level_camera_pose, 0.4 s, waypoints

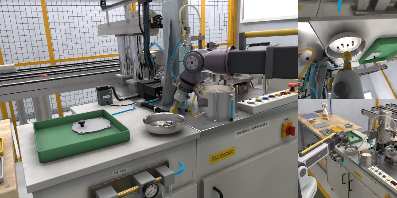R 67 260 797, -38 89 27, -69 -8 -72, 40. Camera 338, -1 26 97, 100 6 0
R517565449462589527431492428040

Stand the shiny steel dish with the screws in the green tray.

R513568452478596516430495429040
